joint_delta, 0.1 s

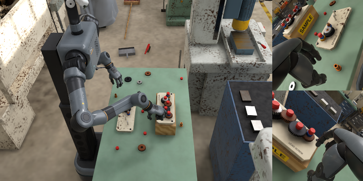R joints 19 68 -54 121 19 -52 65, 510 -221 163, 0 0 -100, 99 12 0, 43, tips 17 6 120, 27 87 121, 6 44 75, -13 40 67. L joints -39 66 -52 138 -33 -34 51, 193 136 104, 0 0 -100, -81 58 0, 37, tips 17 -20 123, 26 -73 125, 6 -74 124, -13 -41 66. Torso joints 859. Base. Camera 528 -1193 1358, -10 71 -70, 99 9 -5

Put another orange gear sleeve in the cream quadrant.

R502498499498501499499501t500500500i500500500m500500500r500500500 L498386471440448461510501t500500500i500500500m500499500r500500500 B500500500
